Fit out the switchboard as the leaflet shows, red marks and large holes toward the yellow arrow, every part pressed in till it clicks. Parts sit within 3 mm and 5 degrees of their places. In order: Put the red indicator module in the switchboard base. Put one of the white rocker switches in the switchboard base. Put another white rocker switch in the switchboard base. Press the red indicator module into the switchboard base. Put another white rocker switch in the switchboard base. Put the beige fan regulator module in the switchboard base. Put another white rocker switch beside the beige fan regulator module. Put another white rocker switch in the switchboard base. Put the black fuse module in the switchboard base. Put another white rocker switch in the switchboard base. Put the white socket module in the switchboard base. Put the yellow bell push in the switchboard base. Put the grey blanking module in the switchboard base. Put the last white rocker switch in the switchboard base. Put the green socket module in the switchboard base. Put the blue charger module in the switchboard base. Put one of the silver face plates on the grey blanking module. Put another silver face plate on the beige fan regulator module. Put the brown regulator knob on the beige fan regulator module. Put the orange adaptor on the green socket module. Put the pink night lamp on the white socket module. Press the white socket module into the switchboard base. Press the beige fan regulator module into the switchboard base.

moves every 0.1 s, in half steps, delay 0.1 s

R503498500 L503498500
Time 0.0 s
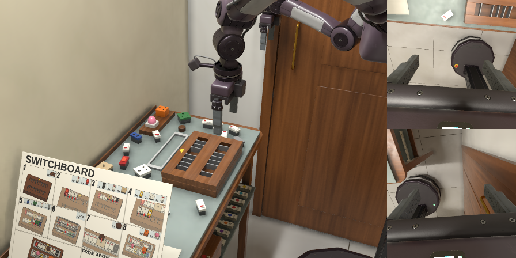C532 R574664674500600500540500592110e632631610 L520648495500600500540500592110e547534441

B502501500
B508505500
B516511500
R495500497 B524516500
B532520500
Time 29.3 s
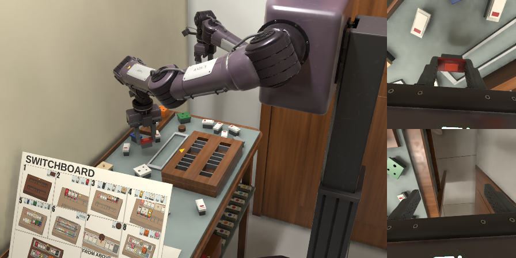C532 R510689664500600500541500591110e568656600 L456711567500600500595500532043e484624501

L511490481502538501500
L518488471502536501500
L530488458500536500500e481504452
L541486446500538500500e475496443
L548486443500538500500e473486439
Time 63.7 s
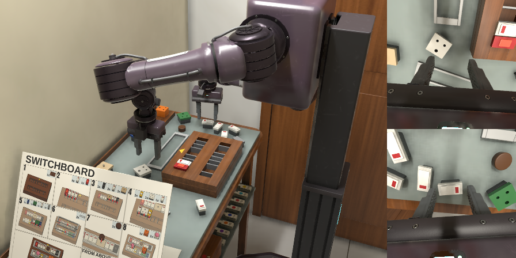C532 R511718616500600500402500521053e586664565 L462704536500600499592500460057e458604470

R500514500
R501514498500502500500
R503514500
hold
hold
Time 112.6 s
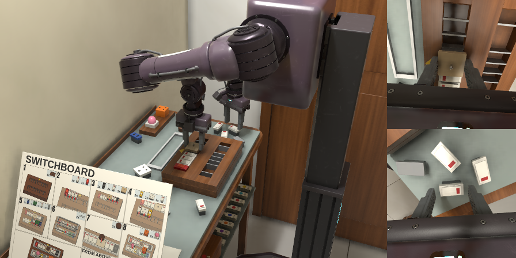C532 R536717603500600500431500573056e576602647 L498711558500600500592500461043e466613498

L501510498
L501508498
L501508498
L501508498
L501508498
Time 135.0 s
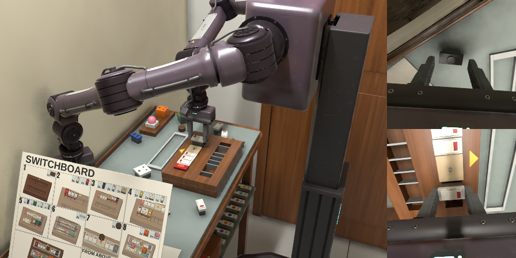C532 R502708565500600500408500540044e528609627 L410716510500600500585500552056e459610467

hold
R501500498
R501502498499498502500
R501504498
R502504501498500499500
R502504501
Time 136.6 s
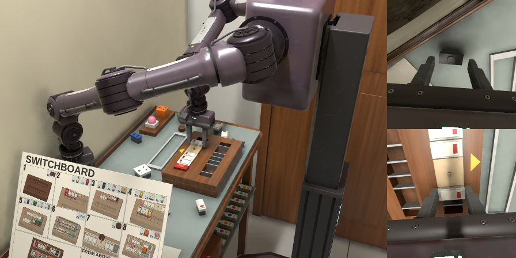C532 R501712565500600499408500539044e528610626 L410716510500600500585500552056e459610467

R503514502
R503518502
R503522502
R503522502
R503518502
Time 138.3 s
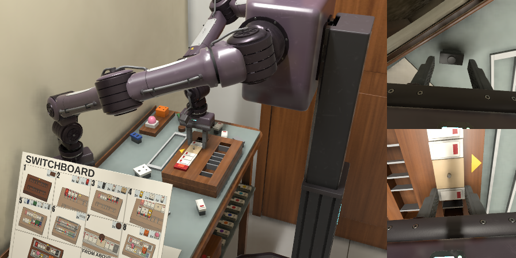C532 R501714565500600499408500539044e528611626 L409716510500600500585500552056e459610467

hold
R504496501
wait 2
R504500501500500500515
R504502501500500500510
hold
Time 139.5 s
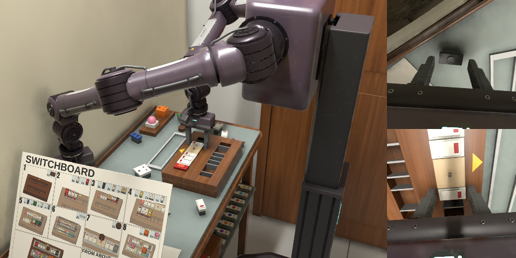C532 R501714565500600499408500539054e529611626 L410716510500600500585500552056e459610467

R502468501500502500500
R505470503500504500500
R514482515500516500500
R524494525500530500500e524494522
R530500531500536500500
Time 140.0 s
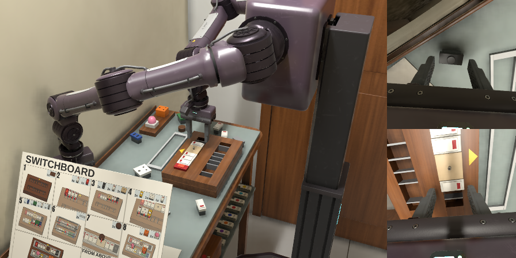C532 R503707568500600499412500547054e532608630 L410716510500600500585500552056e459610467

R530500531500536500500
R531498529500536500500
R531498529500536500500
R532498530500536500500
R530498531500536500500
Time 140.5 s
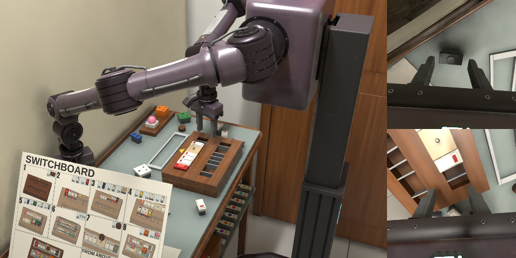C532 R511707576500600499433500574054e543608637 L410716510500600500585500552056e459610467

R528500533500536500500
R530500531501534498500
R528500530501534498500e536490516
R526500529500536500500
R526502526500536500500
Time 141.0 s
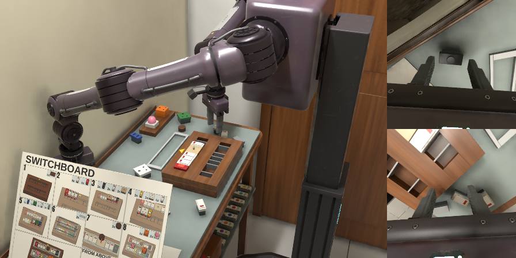C532 R518707585500600500462500592054e555606642 L410716510500600500585500552056e459609467

R525504523500536500500
R520504520500536500500
R520506517500536500500
R521508515502536501500
R521510515502534501500
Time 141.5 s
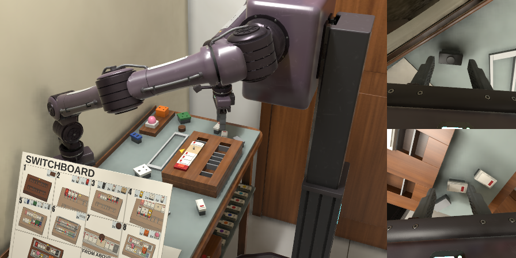C532 R524709590500600500496500600054e565607645 L410716510500600500585500552056e459609467

R516516512500524500500
R509524509500512500500
R503528502500506500500
R503528500e485508497
R501518498
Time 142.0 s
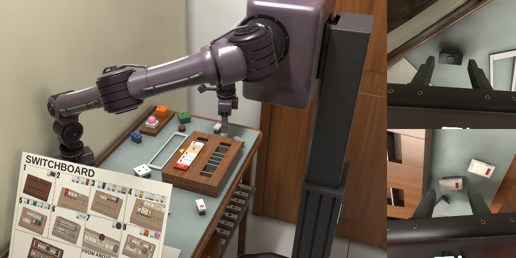C532 R527715593500600500512500599054e566609645 L410716510500600500585500552056e459610467

hold
hold
hold
R504506501
R504512501500498500500
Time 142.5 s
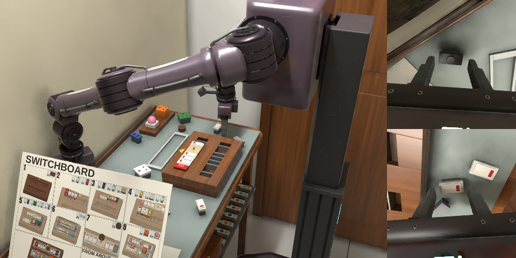C532 R527717593500600500512500599054e566609644 L410716510500600500585500552056e459610467

R503514500
R503514500
R503514500
R501514498
hold
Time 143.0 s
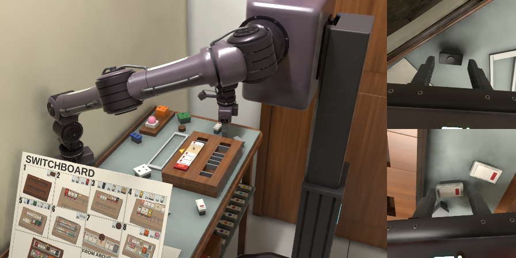C532 R527721593500600500511500599054e565611644 L410716510500600500585500552056e459610467

R503502500
R503500500500500500460
R503498500500500500460
R501498498500500500460
R501498498500500500460
R501500498500500500490
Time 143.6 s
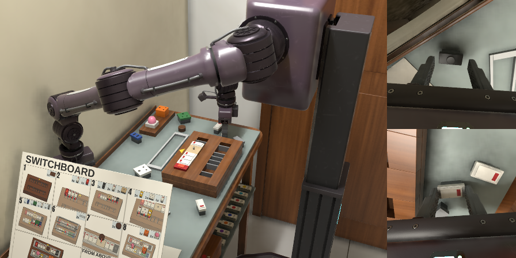C532 R527721593500600500511500599044e565611644 L410716510500600500585500552056e459610467

R503500500500500500490
R503500500500500500490
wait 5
R501466498
R501436498500498500500
R496434495500492500500
R493446493500484500500
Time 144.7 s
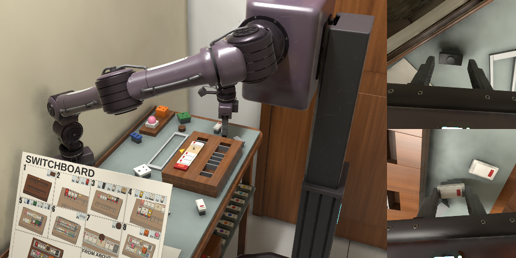C532 R527713593500600500510500600044e567607645 L410716510500600500585500552056e459610467

R487462488502474501500
R482474484500466500500
R480482480500462500500e459492493
R478484479500464500500
R480492476500464500500
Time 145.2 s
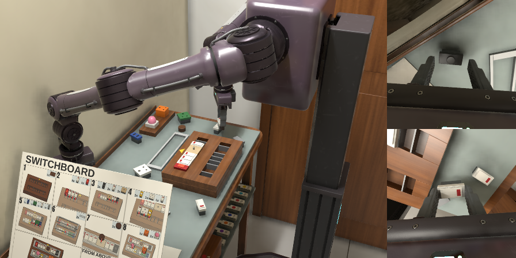C532 R522705589500600500481500598044e560604644 L410716510500600500585500552056e459610467

R480498476500464500500
R479500475500464500500
R477498474500464500500
R476498475502462501500
R477500476502462501500
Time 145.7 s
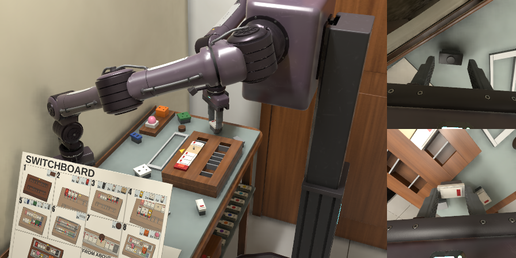C532 R516704583500600500449500586044e549606641 L410716510500600500585500552056e459610467

R477500476500464500500
R480500476499464502500e463496483
R480498476499464502500
R477498476500464500500
R475498477500464500500
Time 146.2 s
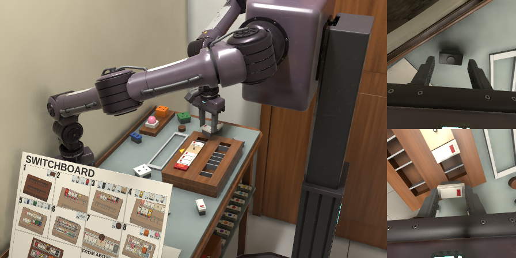C532 R509704576500600500422500563044e539606636 L410716510500600500585500552056e459610466

R477500476500464500500
R482504480500472500500
R488508486500480500500
hold
R501500498499496502500
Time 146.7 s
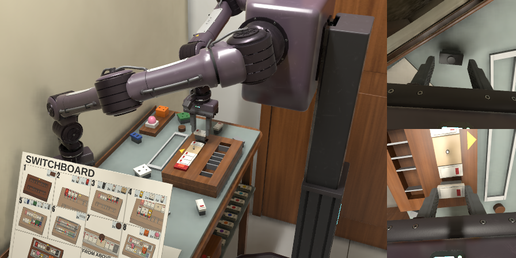C532 R504706571500600500408500540044e533606632 L410716510500600500585500552056e459610466

hold
hold
hold
R502502501
R502504501503502500500
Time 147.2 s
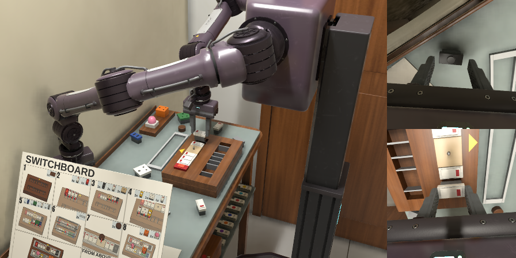C532 R504706571500600499408500539044e534606632 L410716510500600500585500552056e459610466

R502506501
R502508501
R503510500
R503510500
R502506501
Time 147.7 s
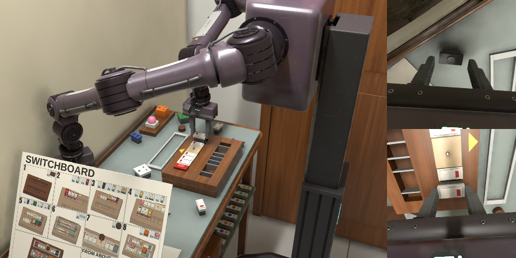C532 R504708571500600501408500540044e533608631 L410716510500600500585500552056e459610466

hold
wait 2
R503500500
R503504500497498500500
R504506498
R504506498
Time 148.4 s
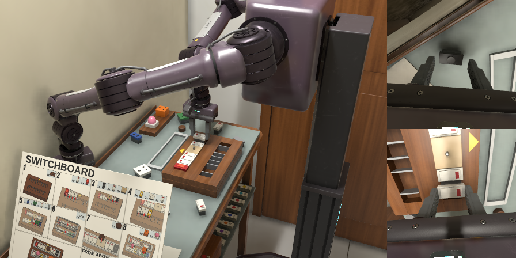C532 R504709571500600500408500539044e534608631 L410716510500600500585500552056e459610466

R503506500
R503506500
R503504500
hold
hold
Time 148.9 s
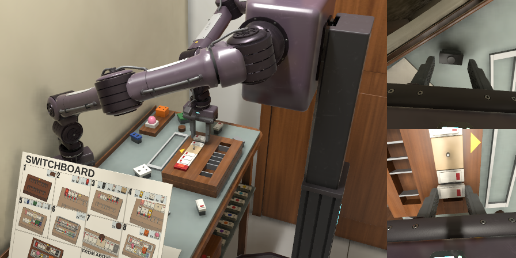C532 R504711571500600499408500539044e534609631 L410716510500600500585500552056e459610466

R503506500
R502512501
R502512501
R500510500501502498500
R500512500
R500514500
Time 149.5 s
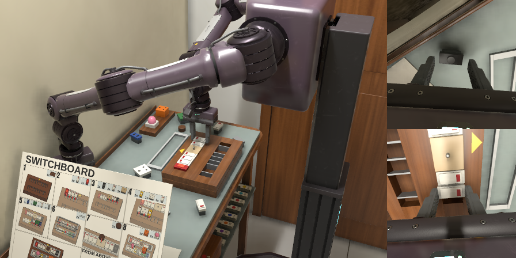C532 R504713571501600500408501540044e533610630 L410716510500600500585500552056e459610467

R503514500
R503514500
R503514500
R503518500500500500500
R503522500
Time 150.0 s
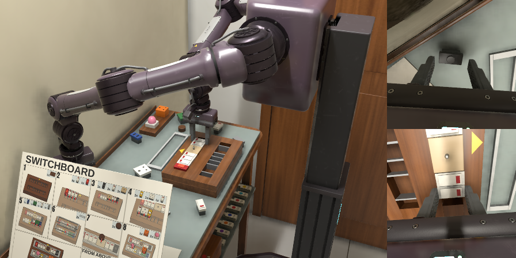C532 R504714571500600500408500540044e533611630 L410716510500600500585500552056e459610467

R503524500e496506492
hold
hold
R503524500
hold
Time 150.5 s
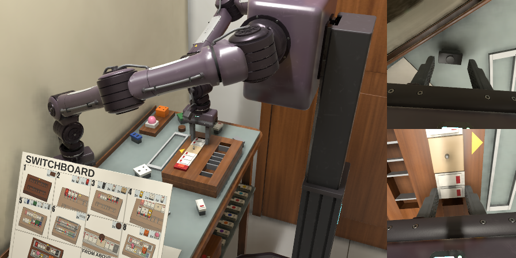C532 R504714571500600500408500540044e533610630 L410716510500600500585500552056e459610468

hold
R503520500
R504514498
R504510498
R504506498
R503504500
R503502500
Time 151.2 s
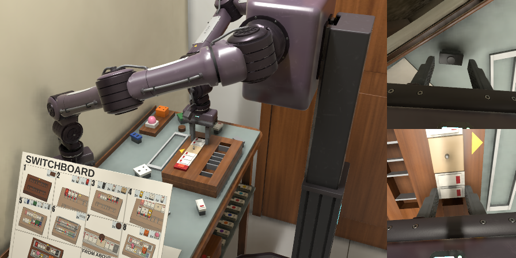C532 R504714571500600500408500540044e533610630 L410716510500600500585500552056e459610467

R503500500
R503498500
hold
hold
hold
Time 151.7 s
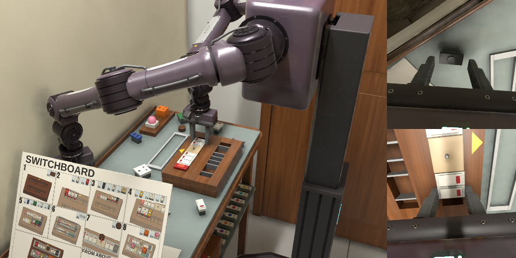C532 R504714571500600500408500540044e533610630 L410716510500600500585500552056e459609467

R503500500500500500514
R504502498500500500509
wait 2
R503502500
R500498500
R500486500
